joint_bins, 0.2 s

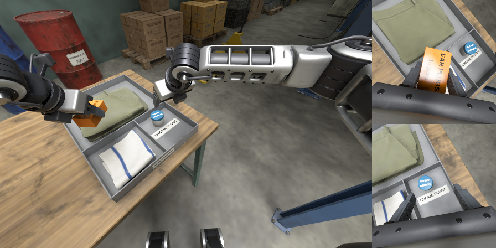R joints 89 19 -92 98 -119 66 55, 512 39 161, 48 28 -83, 50 -86 0, 85. L joints 84 74 -82 132 -115 73 54, 429 262 184, 52 -5 -85, -10 -99 0, 51. Torso joints 403. Base. Head -3 49. Camera 118 -4 473, 66 -3 -75, -5 -100 0

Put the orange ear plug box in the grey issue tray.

133 144 131 147 130 139 139 196 128 128 128 128 128 128 128 111 128 128 128 128 128 128
